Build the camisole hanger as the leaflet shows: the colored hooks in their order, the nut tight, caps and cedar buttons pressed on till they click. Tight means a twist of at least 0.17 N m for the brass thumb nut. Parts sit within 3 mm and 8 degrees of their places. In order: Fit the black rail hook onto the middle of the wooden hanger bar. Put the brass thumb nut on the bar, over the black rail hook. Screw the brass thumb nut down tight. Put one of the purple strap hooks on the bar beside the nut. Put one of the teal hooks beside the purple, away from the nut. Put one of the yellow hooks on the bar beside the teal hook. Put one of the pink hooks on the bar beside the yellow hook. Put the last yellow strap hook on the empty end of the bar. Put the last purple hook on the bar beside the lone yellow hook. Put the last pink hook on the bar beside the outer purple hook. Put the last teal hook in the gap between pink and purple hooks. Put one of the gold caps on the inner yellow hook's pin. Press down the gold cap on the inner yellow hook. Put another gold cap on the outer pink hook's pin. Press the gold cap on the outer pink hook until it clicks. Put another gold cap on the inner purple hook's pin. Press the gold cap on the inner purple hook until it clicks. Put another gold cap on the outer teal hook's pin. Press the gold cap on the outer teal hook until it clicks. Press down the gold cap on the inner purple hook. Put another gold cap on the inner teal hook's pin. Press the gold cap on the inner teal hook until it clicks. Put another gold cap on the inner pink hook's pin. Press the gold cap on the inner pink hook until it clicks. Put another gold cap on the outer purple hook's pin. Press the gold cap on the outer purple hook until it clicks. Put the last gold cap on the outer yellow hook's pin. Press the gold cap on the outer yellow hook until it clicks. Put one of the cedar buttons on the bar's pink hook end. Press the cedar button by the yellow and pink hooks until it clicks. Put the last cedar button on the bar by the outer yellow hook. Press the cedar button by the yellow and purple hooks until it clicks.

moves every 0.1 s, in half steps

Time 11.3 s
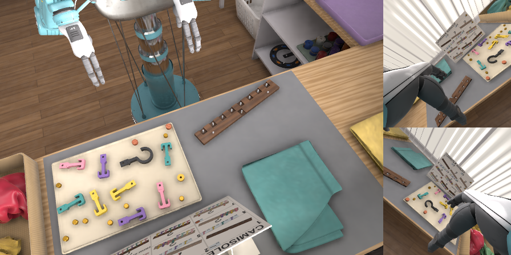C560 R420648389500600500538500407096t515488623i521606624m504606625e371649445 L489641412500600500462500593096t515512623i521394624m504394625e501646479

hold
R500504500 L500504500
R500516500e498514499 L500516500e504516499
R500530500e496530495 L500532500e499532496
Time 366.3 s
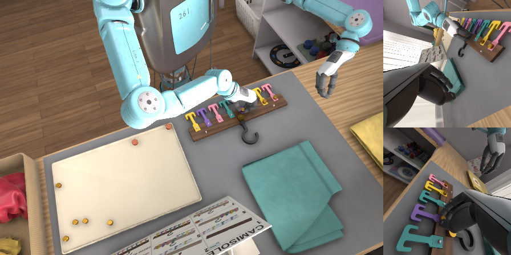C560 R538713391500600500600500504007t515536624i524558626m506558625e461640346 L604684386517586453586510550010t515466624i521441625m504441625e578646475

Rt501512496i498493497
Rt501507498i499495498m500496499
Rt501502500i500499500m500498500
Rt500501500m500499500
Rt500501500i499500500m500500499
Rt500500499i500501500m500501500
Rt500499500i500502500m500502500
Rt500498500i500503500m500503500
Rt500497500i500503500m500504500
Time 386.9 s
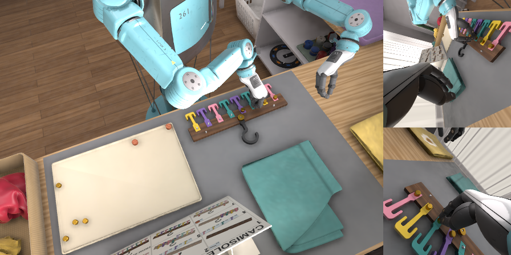C560 R550711396500600500553499415000t515542624i524549625m506549624e488646365 L604684385517586452586510550010t515466624i521441625m504441625e578646475

R500514500t502513496i498492497m499495498
R498516501t501507498i499495499m500498500
R498520499t501505498m500499500
hold
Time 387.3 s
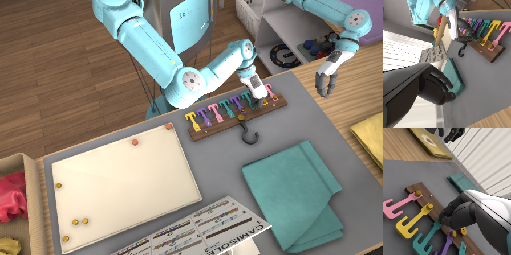C560 R550712396501600500553499415000t515541624i524548625m506547623e488646365 L604684386517586452586510550010t515466624i521441625m504441625e578646475

hold
Ri499497499
hold
Rt501508498i499497499
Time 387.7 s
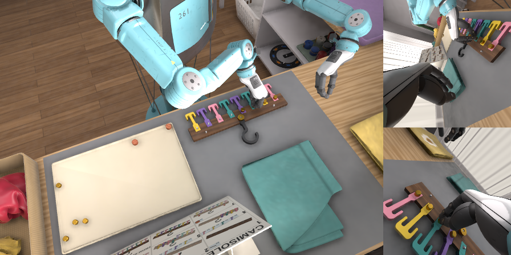C560 R550712396501600500553499415000t515540624i524548625m506547623e488646365 L604684386517586452586510550010t515466624i521441625m504441625e578646475

R496512501t501509497i499496498m500499500
R496506501t501510497
R498500501t501511496i498495498m500498499
R498494501
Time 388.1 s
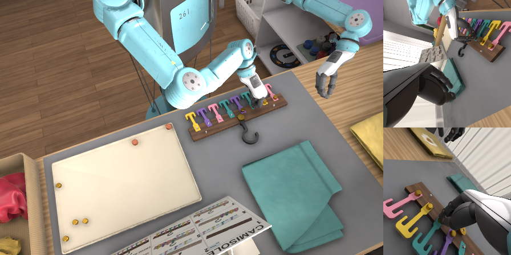C560 R550712396500600500553500415000t515542624i524548625m506548624e488646365 L604684385517586452586510550010t515466624i521441625m504441625e578646475

Rt501505498i499499500m500501500
Rt500495500i500507500m500509501
Rt500489501i500512500m500512501
Rt500488501i501513501m500513501
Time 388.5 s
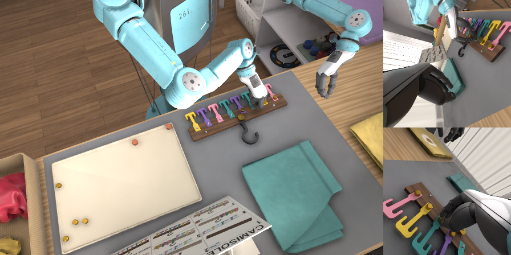C560 R549711396500600500553500415007t515535624i524556625m507558625e488646365 L604684385517586452586510550010t515466624i521441625m504441625e578646475

Ri500510501
Ri500505500
Rt500499500
hold
hold
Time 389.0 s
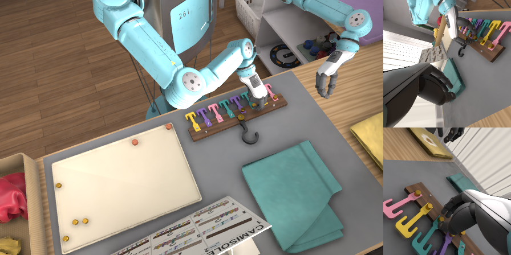C560 R549711396500600500553500415020t515530624i524564626m507564625e488646365 L604684385517586452586510550010t515466624i521441625m504441625e578646475

hold
R500506500
R500512500
R500514500
R502512499
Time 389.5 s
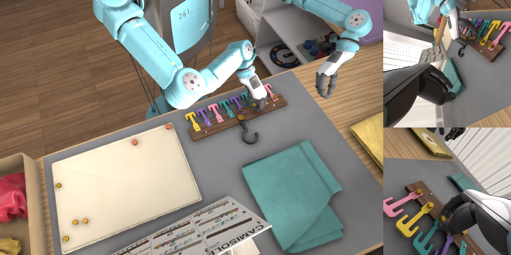C560 R549713396500600500553500415020t515530624i524564626m507564625e487647365 L604684385517586452586510550010t515466624i521441625m504441625e578646475

R502508499
hold
hold
Rt500505500i500495500m500495500
hold
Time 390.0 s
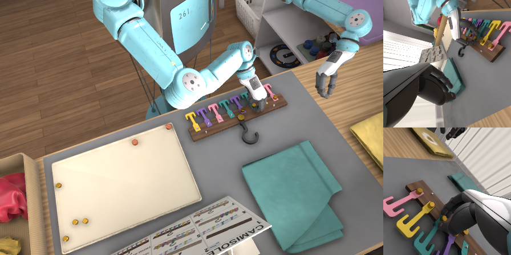C560 R550714396500600500553500415019t515530624i524564626m507564625e487648366 L604684385517586452586510550010t515466624i521441625m504441625e578646475

Rt500505500i500494500m500495500
Rt500505500i500494500m500495500
Rt500500499i500494500m500499500
Rt500504499i499498499m500498499
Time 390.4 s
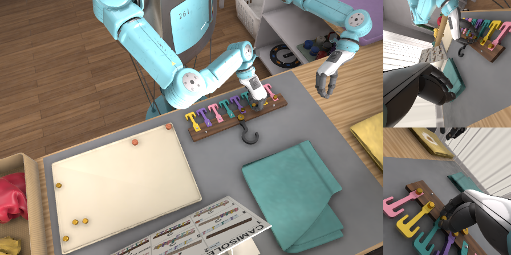C560 R550714396500600500553500415010t515533625i525557626m507559626e487647366 L604684385517586452586510550010t515466624i521441625m504441625e578646475

Rt501511497i498496498m499496498
Rt502517495i498495497m499494497
Rt501515495
R500498500i499493497m500493497
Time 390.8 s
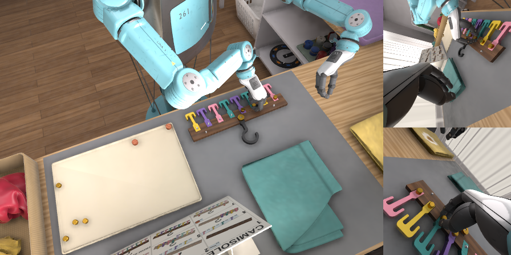C560 R550714396500600500553500415008t515535624i524557625m506558625e487648366 L604684385517586452586510550010t515466624i521441625m504441625e578646475

hold
R500496500
hold
hold
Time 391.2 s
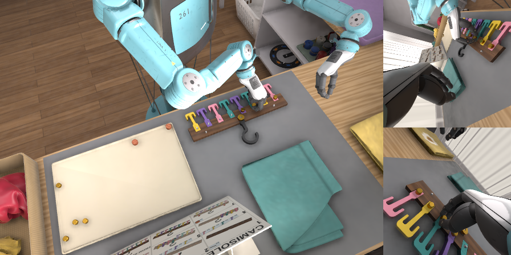C560 R550713396500600500553500415007t515535624i525557625m506558625e487647365 L604684385517586452586510550010t515466624i521441625m504441625e578646475

Rt501515495i498493498
hold
Ri498492498m500492497
R500498500t501513496i498493498m500493497
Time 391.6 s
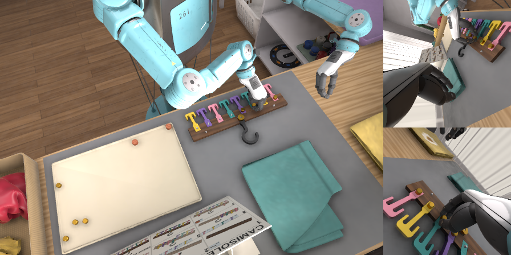C560 R550713396500600500553500415007t515536624i524557626m507558625e487647365 L604684385517586452586510550010t515466624i521441625m504441625e578646475

R499494498t500512497m500494498
R499490498t500511497i498494498
R500490500t500510497i499495498m499495498
hold
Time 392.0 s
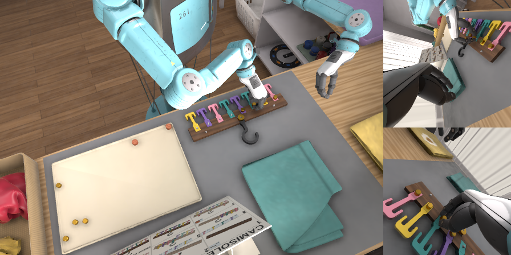C560 R550712396500600500553500415008t515535625i524557626m507558626e487647365 L604684385517586452586510550010t515466624i521441625m504441625e578646475

R500498500t500509497
hold
Ri499496499
hold
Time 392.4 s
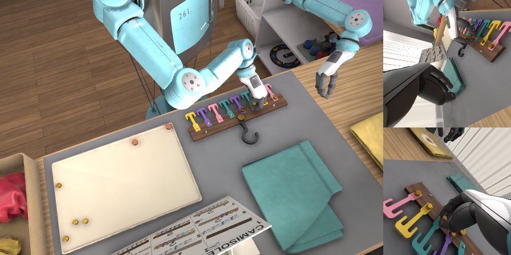C560 R550711396500600500553500415008t515535624i525557626m506558626e487647365 L604684385517586452586510550010t515466624i521441625m504441625e578646475

R501502502
R501506502t501508498
R501508502
R501508502
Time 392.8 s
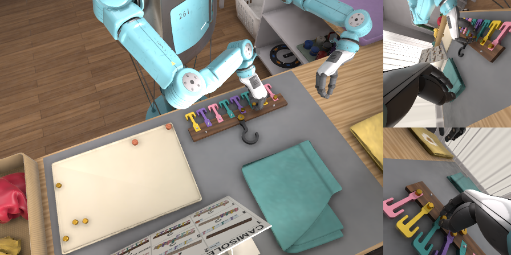C560 R550712396500600500553500415008t515535625i525557626m506558626e487647365 L604684385517586452586510550010t515466624i521441625m504441625e578646475

hold
R500504500
R500504500
R500504500
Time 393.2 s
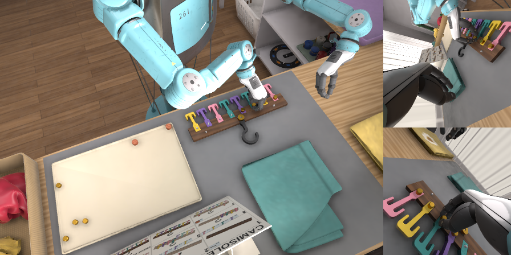C560 R550713396500600500553500415008t515535625i525557626m506558625e487648366 L604684385517586452586510550010t515466624i521441625m504441625e578646475

hold
hold
hold
Rt500504499i499498499m500498499
Rt500499500i500500501m500499500
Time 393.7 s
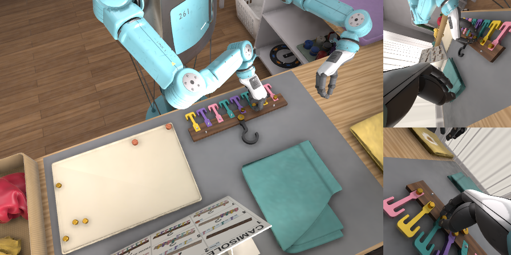C560 R550714396500600500553500415008t515535625i524557626m506558625e487648366 L604684385517586452586510550010t515466624i521441625m504441625e578646475

Ri500501500m500501500
Rt500498500i500502500m500502500
Rt500498500i500502499m500502500
Rt500497500i500503500m500503500
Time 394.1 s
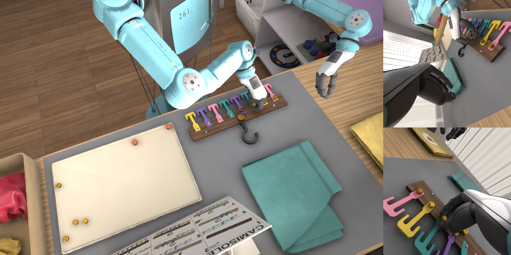C560 R550714396500600500553500415013t515532625i525559626m506560626e487648366 L604684385517586452586510550010t515466624i521441625m504441625e578646475

Rt500498500i500503500m500503500
Ri500503500
Rm500500499
Ri499501500
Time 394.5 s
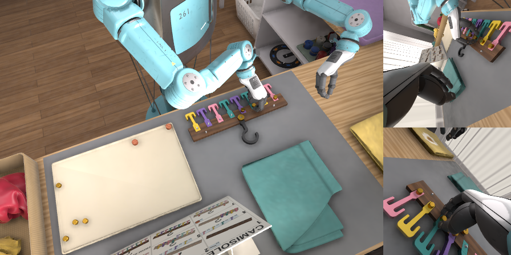C560 R550714396500600500553500415017t515531625i525562626m506563626e487648366 L604684385517586452586510550010t515466624i521441625m504441625e578646475

R500496500t500501500e503492497
R499490498
R499486498
R499486498
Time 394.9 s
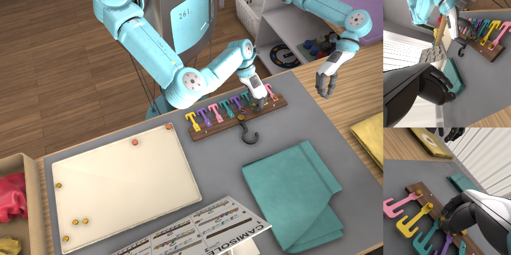C560 R550711396500600500553500415016t515531625i524563626m506562625e488646365 L604684385517586452586510550010t515466624i521441625m504441625e578646475

R499490498
hold
R500498500
Rt500504500i500496500m500498501
Rt500506500i500493500m500496501
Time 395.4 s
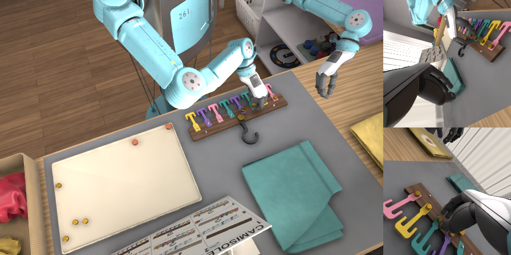C560 R550710396500600500553500415015t515532625i524562626m506562625e488646364 L604684385517586452586510550010t515466624i521441625m504441625e578646475

Rm500495500
Rt500506499i500493499m500494499
Rt500506500i500493500m500494500
hold
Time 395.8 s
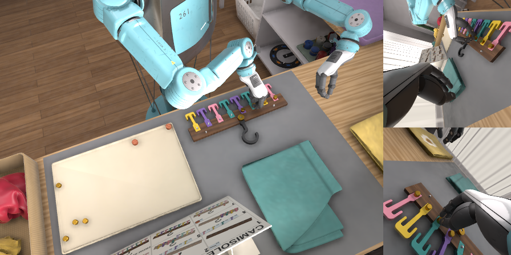C560 R550710396500600500553500415000t515539624i524553626m506555625e488646365 L604684385517586452586510550010t515466624i521441625m504441625e578646475

R500502500t500504500m500495500
R500504500t500505498i499496498m500498498
R500508500t501512495i498494497m500495497
R500512500t502518493i497491496m500493496
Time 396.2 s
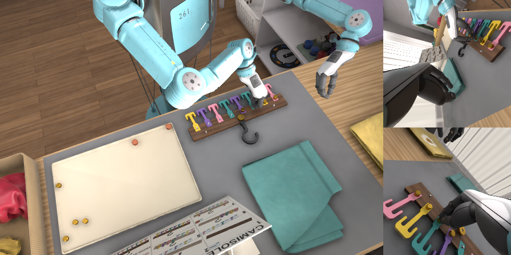C560 R550711396500600500553500415000t515543624i524550625m506552624e488646365 L604684385517586452586510550010t515466624i521441625m504441625e578646475

R500512500t502519492i497490496m499492496
R498516501t502514495i498492497m499495498
R499520498t501508497i499494498m500498499
R499524498t501506498i500495499m500499500
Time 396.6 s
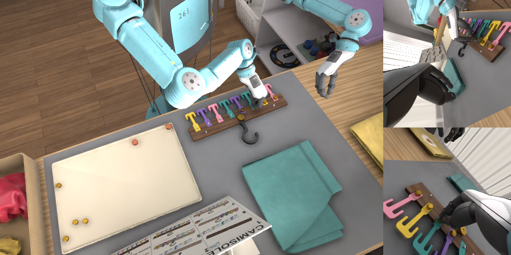C560 R550712396501600500553499415000t514544624i524550625m506550624e488647365 L604684386517586452586510550010t515466624i521441625m504441625e578646475

R498528499
R498528499i499496499
hold
hold
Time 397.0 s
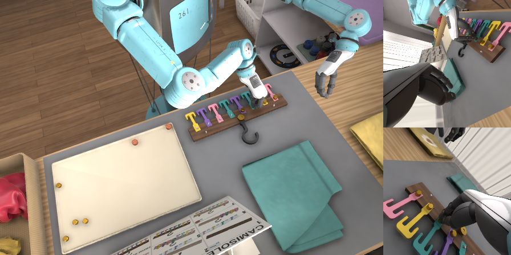C560 R550712396501600500553499415000t514543624i524549625m506550623e488647365 L604684386517586452586510550010t515466624i521441625m504441625e578646475

R498520499
R498512499
R498502499
R498496499t502506498
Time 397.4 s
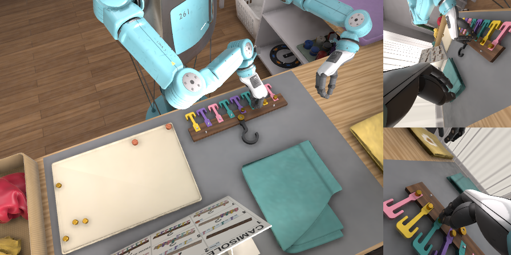C560 R550711396500600500553500415000t514543624i524549625m506551624e488647365 L604684385517586452586510550010t515466624i521441625m504441625e578646475

R498494499t501502499i500501500m501503500
Rt501493500i501508501m501508501
Rt501488501i500514501m501512501
Rt501488501m500510501
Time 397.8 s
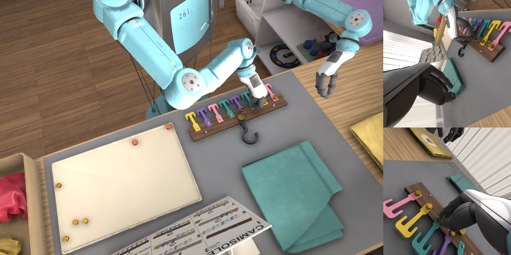C560 R549711396500600500553500415009t515535624i524556627m507560625e487647365 L604684385517586452586510550010t515466624i521441625m504441625e578646475

Rt500492500i500510499
Ri500505499
Rm500501500
hold
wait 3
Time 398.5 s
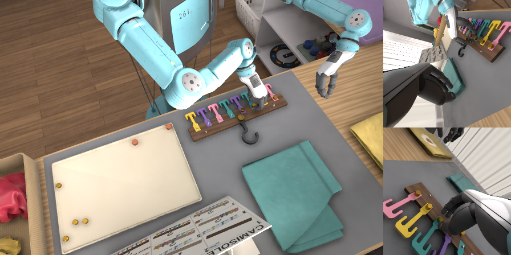C560 R549711396500600500553500415019t515530624i524564626m506564625e487647365 L604684385517586452586510550010t515466624i521441625m504441625e578646475

R500508500e504496501
R500514500
R502514499
R502514499
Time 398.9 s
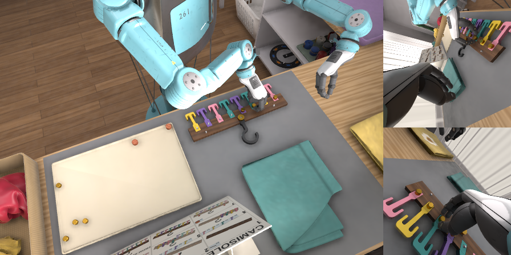C560 R550713396500600500553500415019t515530624i524564626m506564625e488647365 L604684385517586452586510550010t515466624i521441625m504441625e578646475

hold
hold
Rt500502500i500497500m500497500
Rt500505500i500495500m500495500
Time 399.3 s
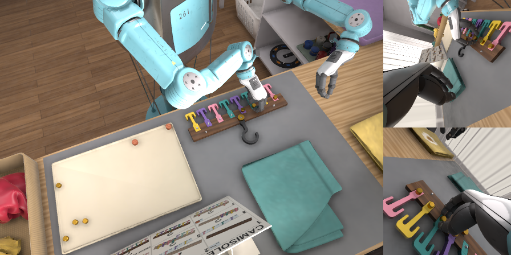C560 R550714396500600500553500415019t515530624i524563626m506563625e488647365 L604684385517586452586510550010t515466624i521441625m504441625e578646475

Ri500494500m500495500
Rt500504500i500494500m500495500
Rt500499500i500494500m500495500
R500502500t500501500i500498500m500499500
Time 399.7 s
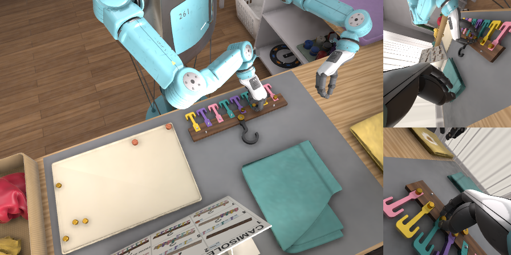C560 R550714396500600500553500415010t515532625i524557626m507557626e488647365 L604684385517586452586510550010t515466624i521441625m504441625e578646475

Rt501507498i499497498m500498498
Rt501514495i498495497m500496497
Rt502517494i498493497m499493496
R500500500
R500498500
R500496500i498492497
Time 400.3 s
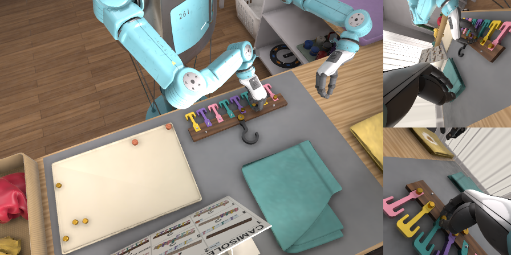C560 R550714396500600500553500415007t515535624i524557625m506557625e488647365 L604684385517586452586510550010t515466624i521441625m504441625e578646475

Rt501514496m500494498
R500496500
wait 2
R500500500
R499502498t501511497i499494498m500495498
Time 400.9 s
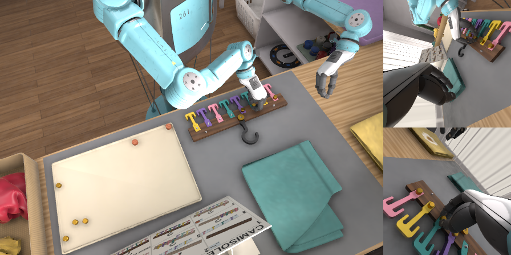C560 R550714396500600500553500415008t515535624i524557625m506557625e488647365 L604684385517586452586510550010t515466624i521441625m504441625e578646475

Rt500504499i500498499m500498499
Rt500499500i500501500m500501500
R500500500t500499500i500502500m500502500
Rt500498500i499502500m500502500
Rt500498500i500502500m500503500
Rt500497500i500504500m500504500
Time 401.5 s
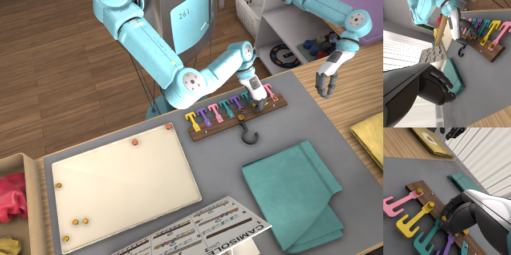C560 R550714396500600500553500415014t515531624i524560625m506560625e488647365 L604684385517586452586510550010t515466624i521441625m504441625e578646475

Ri500503500
Rt500499500i500503500m500503500
hold
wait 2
R500496500
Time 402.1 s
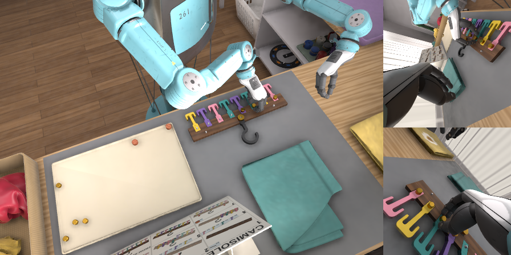C560 R550714396500600500553500415019t515530624i524564625m506564625e488647365 L604684385517586452586510550010t515466624i521441625m504441625e578646475

R500490500
R498484499
R493484498500498500500
R491484496500492500500
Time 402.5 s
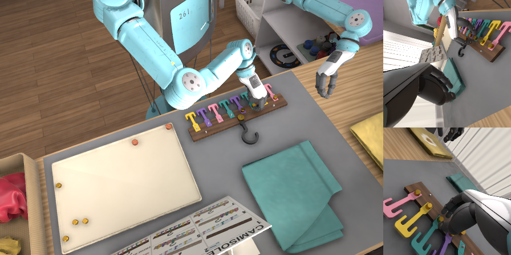C560 R549711396500600500554500416019t515530624i524564625m506564625e487646364 L604684385517586452586510550010t515466624i521441625m504441625e578646475

R488486495500484500500
R483488492500478500500
R481490491500476500500
R479494491501474502500
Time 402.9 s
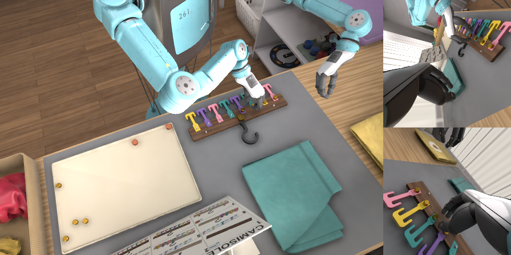C560 R546708394501600500565499424019t515530624i524564625m506564625e483643359 L604684385517586452586511550010t515466624i521441625m504441625e578646475

R479500491501474502500e475480470
R479504491500474500500
R479508491500476500500
R481512493500478500500
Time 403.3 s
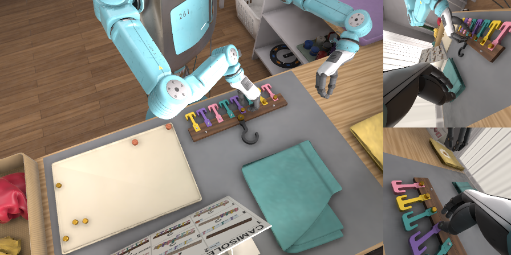C560 R541709393500600500578500438019t515530624i524564625m506564625e477640353 L604684385517586452586510550010t515466624i521441625m504441625e578646475

R486516494500480500500
R491516496500488500500
R493516496
R498516499
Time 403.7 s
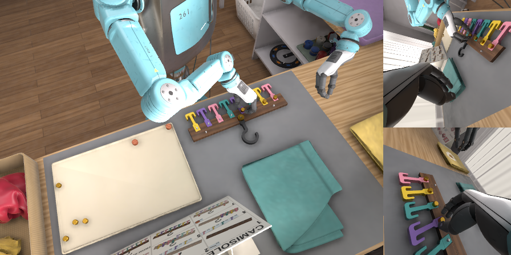C560 R539712392500600499584500446019t515530624i524564625m506564625e474640351 L604684385517586452586510550010t515466624i521441625m504441625e578646475

R498514499
R498508501
hold
Rt500503500i500497500m500497500
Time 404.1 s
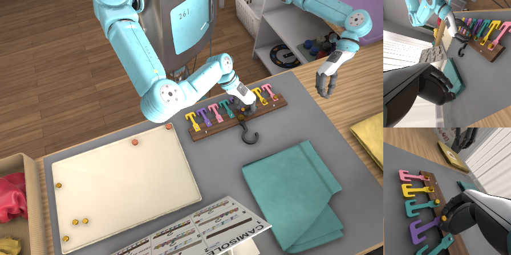C560 R538714391500600500584500445019t515530624i524564625m506564625e473641351 L604684385517586452586510550010t515466624i521441625m504441625e578646475

Rt500506500i500495500m500495500
Ri500495500
Rt501506500i500494500m500495500
Rt501501500i500496500m500495500
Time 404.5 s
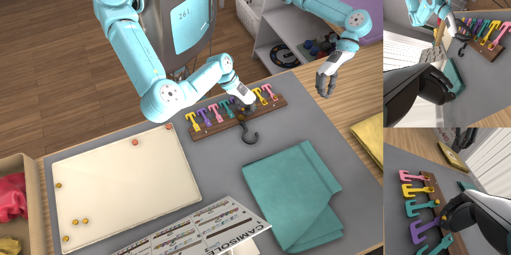C560 R538714391500600500584500445010t515534625i524559626m506559626e473641351 L604684385517586452586510550010t515466624i521441625m504441625e578646475

Rt501504499i500498499m500499499
Rt501511497i499496498m500497498
Rt502517494i498494497m500495497
Rt502517494i498493497m500494497
Rt502517494i498491497m500493497
Rt502516495
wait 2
R502500499
R502498499
hold
